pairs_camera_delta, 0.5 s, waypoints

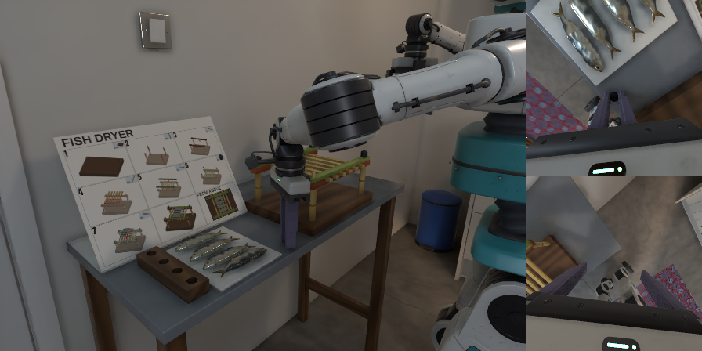R 473 -210 1124, 0 95 31, 100 -1 3, 128. L 59 152 813, 1 95 31, -29 -29 91, 19. Base. Camera 412, 0 -95 -31

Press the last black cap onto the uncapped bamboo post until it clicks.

R: rotation rx=+0.2 ry=-0.1 rz=-0.1 | L: position x=+7 y=-45 z=-5 rotation rx=+0.1 ry=+0.1 rz=+0.1 grip=-19 | base forward=+0 left=+0 turn_left=+0.0
